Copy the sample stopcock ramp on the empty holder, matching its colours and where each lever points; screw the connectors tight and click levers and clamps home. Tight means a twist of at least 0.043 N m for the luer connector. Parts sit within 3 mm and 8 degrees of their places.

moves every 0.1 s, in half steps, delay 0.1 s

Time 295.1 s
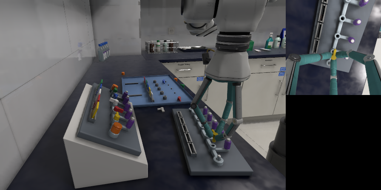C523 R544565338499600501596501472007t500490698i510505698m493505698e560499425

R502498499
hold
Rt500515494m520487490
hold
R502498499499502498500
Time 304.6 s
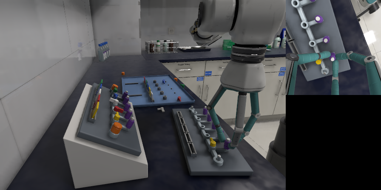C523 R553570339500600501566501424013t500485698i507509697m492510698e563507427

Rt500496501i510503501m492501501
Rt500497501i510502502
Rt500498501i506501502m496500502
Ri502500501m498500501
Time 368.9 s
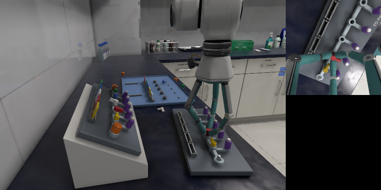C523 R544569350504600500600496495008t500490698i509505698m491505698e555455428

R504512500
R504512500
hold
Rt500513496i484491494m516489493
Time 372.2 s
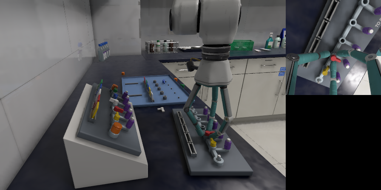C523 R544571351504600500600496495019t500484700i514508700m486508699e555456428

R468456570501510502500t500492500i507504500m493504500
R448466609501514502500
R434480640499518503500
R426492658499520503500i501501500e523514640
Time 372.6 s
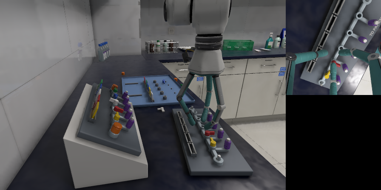C523 R538565361503600500599497490034t500477700i520511700m480512700e556453442

R421496663500522504500e529518635
R423500662502522503500
R430502649502520503500
R440506630502518503500
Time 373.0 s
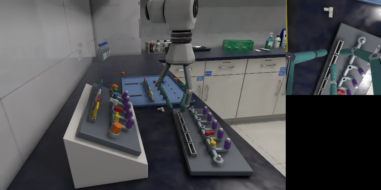C523 R526565386501600500598499478035t500476700i521512700m479512700e561455462

R453516601
R469524572501510502500
R482522542
hold
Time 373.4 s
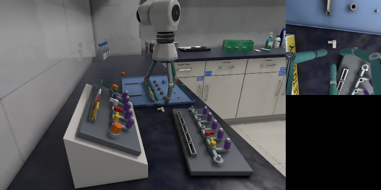C523 R518568402500600500596500471035t500476700i521512700m479512700e564457470

hold
hold
hold
R503520498
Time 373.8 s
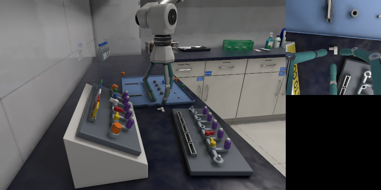C523 R517569404500600500596500471035t500476700i521512700m479512700e564458470

R503540496
R504558495
R503558496
R505544497
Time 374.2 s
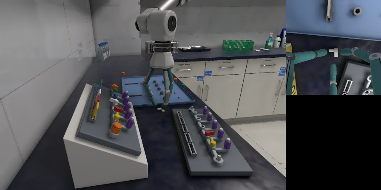C523 R517576403500600500596500471035t500476700i521512700m479512700e563461468

R503526498
hold
R502504499
hold
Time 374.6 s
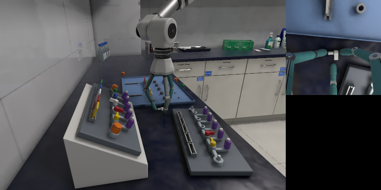C523 R517579403500600500596500470035t500476700i521512699m479512699e563463467

R502504499t500503500i498499500m502499500
Rt500505500i496498500m504497500
R503502501
R504488500t500504500i496498500m503498500e502490503
R504472500t500502500i496498500m502499500
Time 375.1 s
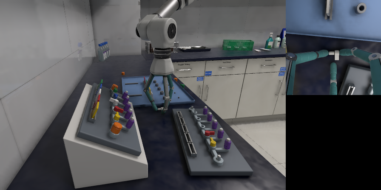C523 R517579403500600500596500471028t500481699i519511699m483510699e563463467

R503456498t500503499i496497499m503498499
R503450498t500505498i494495498m506497498
R504462500i495495498
Rt500506499i494494498m504498499
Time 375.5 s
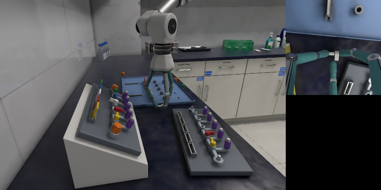C523 R517574403500600500596500471022t500483699i517511699m488507698e563459468

Rt500505499
R503494498
hold
hold
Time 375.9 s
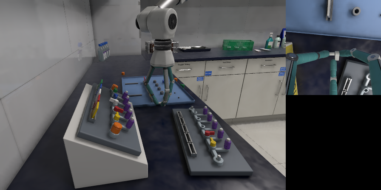C523 R517572403500600500596500471020t500483699i517511699m490506697e563459469

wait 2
R505502484494502497500
R508510468486504492500
R508522461485506490500
R507532464486504492500
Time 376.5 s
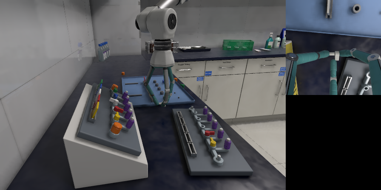C523 R518573400502600496595497470020t500483699i517511699m490506697e563461468

R505532476
R507526487495502498500i495493498
R504516495
R503510498
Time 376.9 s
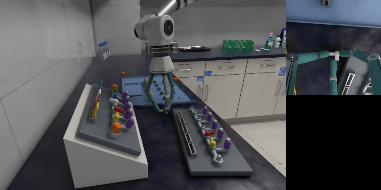C523 R519578397505600492595492468020t500483699i517511699m490506697e562464466

hold
R503502498
hold
hold
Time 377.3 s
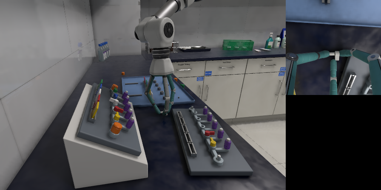C523 R519579397505599491594492468019t500483699i517511699m490506697e562464466

R503500498t500502500i497496499
Rt500500501i499500500
R503498498t500499500i501500500m499501500
Rt500498500i502500500m498501500
Rt500497500i502500500m497502500
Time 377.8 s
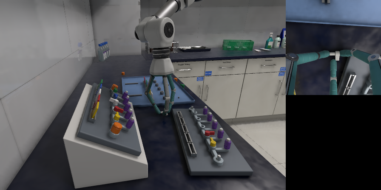C523 R519579396505599491594493468021t500483699i518513700m490506697e562464466

Rt500496500i503501500m497502500
Rt500492500i505502500m492504501
Rt500491501i506502500m492504502
Rt500492501i505501500
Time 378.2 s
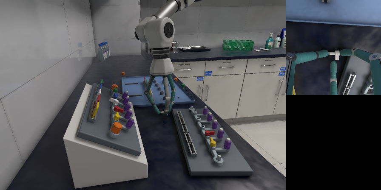C523 R519579396505599491594492468032t500477699i522514700m484510698e562464466

Rt500494501m497502501
Ri498499500
Ri497498500m498501500
Rt500497501
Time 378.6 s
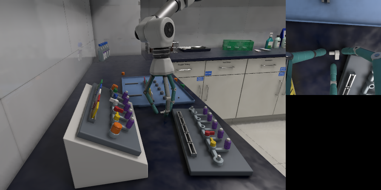C523 R519579396505599491594492468039t500474699i523513700m479512699e562464466

hold
hold
R501476502496510497500t500498501
R501454506493524495500t500496501i501501500m499501500
R501444511483552486500t500498501
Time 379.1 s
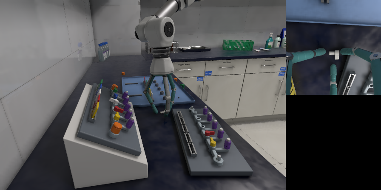C523 R519577396506599490593491464041t500471700i522513700m478513699e563464468

R503450517475578480500t500501500
R500468521469598469500t500503499
R498480522466606464500e542524571
R497490523467608457500e539526561
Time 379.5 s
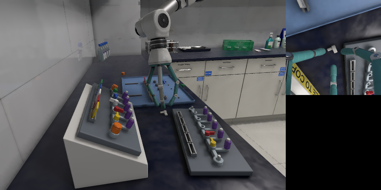C523 R519571398510596472566473430041t500473699i523513700m477514699e568465478

R498494522467608450500
R498496522468604442500
R498498522469602437500
R498498522471598431500
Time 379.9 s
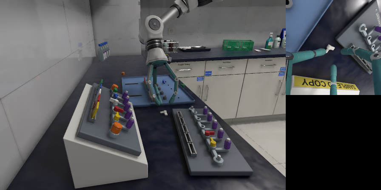C523 R518570400514585450509449415041t500473699i523513700m477514699e574469486

R498498522473594426500
R500502521474588421500
R500506516475582418500
R500516509478566428500
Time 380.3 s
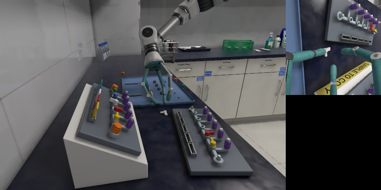C523 R518569402517571431448447433041t500473699i523513700m477514699e577475489

R503522501482550443500
R503518496489530465500
R504510495
hold
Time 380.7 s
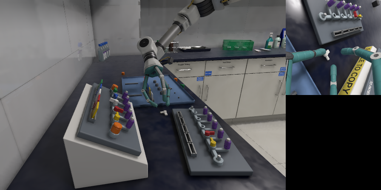C523 R518572401518560422423460451041t500473699i523513700m477514699e577479488

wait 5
R503496498
hold
hold
R507508492500504500500
R509518483500506500500
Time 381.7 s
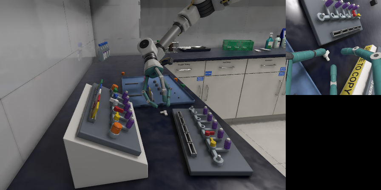C523 R518572401518560422422460451041t500473699i523513700m477514699e577479488

R511528478500506500500
R511530478
R507528484
R504522491
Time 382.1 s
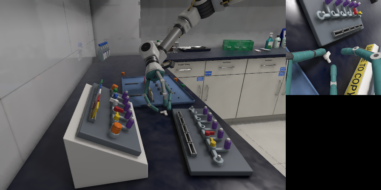C523 R519576398516560422421460453041t500473699i523513700m477514699e577482487

R504514495
hold
Rt500500501i497498500m501498500
Rt500502501i495497500m506495500
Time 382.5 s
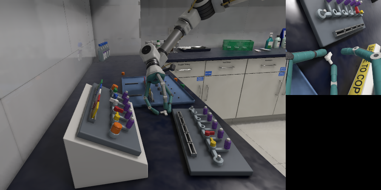C523 R519578398516560421421460454039t500476698i523513700m478515699e576482486

R503504498501502502500t500502501m502497501
R502490499t500502501i495497500m502497501
R502472499t500502501i496498500m503497500
R502458499t500500501i497498499m502497499
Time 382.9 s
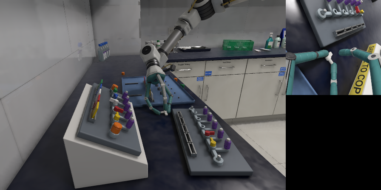C523 R519578398515560422420460454028t500480699i517510700m482511700e577482487

R503450498t500504499i495497498m506496498e502474512
R504460500m505497498
Rt500505498i496498499m505496499
Rm504495499
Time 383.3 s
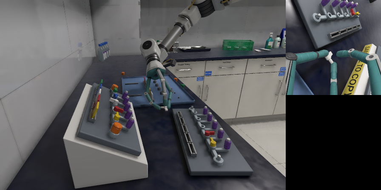C523 R519571398515560422421460454021t500481699i512507698m485511699e577478489

Rt500504499
hold
hold
R501496493514492513500
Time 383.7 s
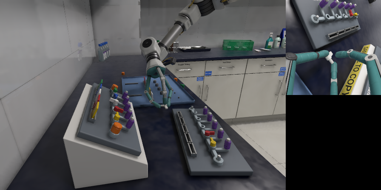C523 R519571397515560422421460454020t500482699i510506698m484511699e577478489

R497494483529484527500
R494490473545474539500m503494498
R493490467553468546500
R490490466559464548500
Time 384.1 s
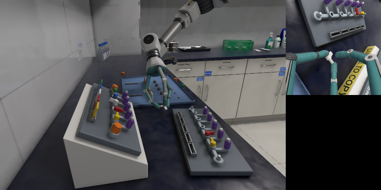C523 R518571396512573432430458442020t500481699i510506698m484510699e575472487

R489490465563460547500e455440440
R488490466566458544500e448448424
R487492464568456540500m505494498e441452402
R485494465568454535500t500505499i499499500m505493498e439458387
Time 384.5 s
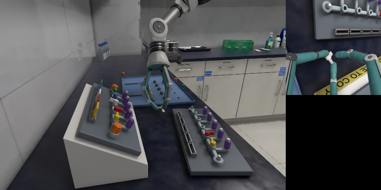C523 R516572392504592461455466417020t500481699i510506698m484510699e568463477

R485496465570454532500m506493498e441462373
R487496464570452527500e445474361
R487496464573452524500e450486349
R487498464574454518500e457496336
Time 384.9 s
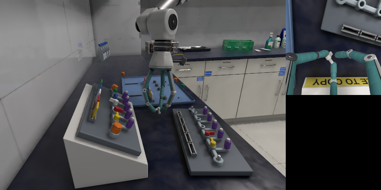C523 R513573389493600495482494402019t500481699i509505698m484510699e559458457

R489500463574454514500
R490504462576454508500e479524319
R491508464574456505500e491536320
R493518467565464502500e503554345
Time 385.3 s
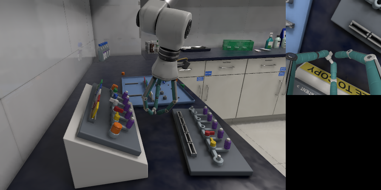C523 R510573386483594531506532405019t500481699i509505698m484510699e555460430

R495526475553472500500e510562373
R499526482534482499500e511556421
R502524492t500504499m503494499
R503516498i501501500
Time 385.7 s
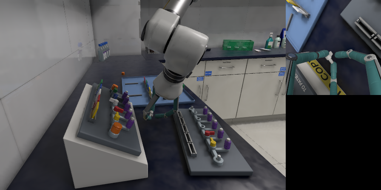C523 R509576384477582552519556419019t500481699i509505698m484510699e556467414

R503510501
R502504499501500502500
hold
hold
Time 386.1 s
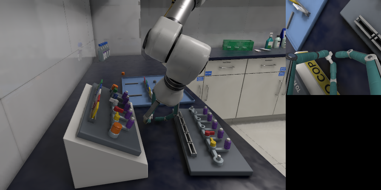C523 R509578384476581553520558421021t500481699i510506698m483510700e556469413

hold
Rt500503499m503496499
Rt500501500m501499500
Rt500499500m499500500
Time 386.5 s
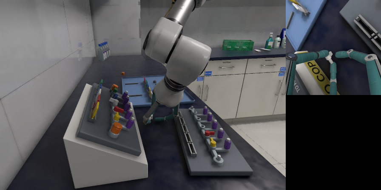C523 R509578384476581553519558421021t500481699i510506698m483510700e556469413

Rt500498500i501501500m499500500
Rt500498500i502501500m498501500
Rt500498500i503502500m498501500
Rt500495500i507504501m495503500
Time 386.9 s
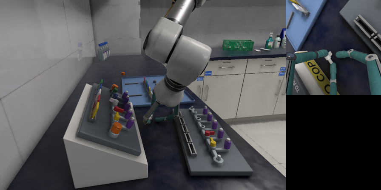C523 R509578384476581553519558421025t500479699i512507698m481511700e556469413

Rt500494500i510506501m493505499
Ri509505501m493505499
R503498501t500498500i508505501
Ri507505502m497502500
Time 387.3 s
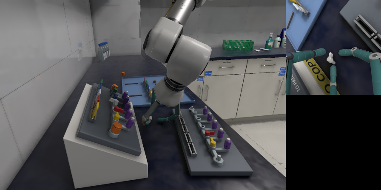C523 R509578384476581553519558421040t500473699i520510698m474515699e556469413

R503498496i507505502
R501496490i508506502m501500500
R499494487i508507502m502499500
R499492482i507507502m503498500
R499484487i505507502
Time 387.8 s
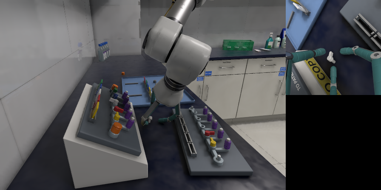C523 R508577382476581553519558421044t500472699i525512699m474515699e557469412

R501478493i504506502
R501480497i502505502m500500501
Ri498500500
Ri496496499
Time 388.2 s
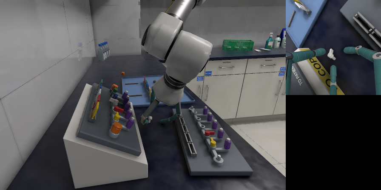C523 R508575381476581553519558421047t500472699i529519701m475514699e557468412

Ri496496498
Ri497497499
hold
R503494501500498500500
R504478503496488493500
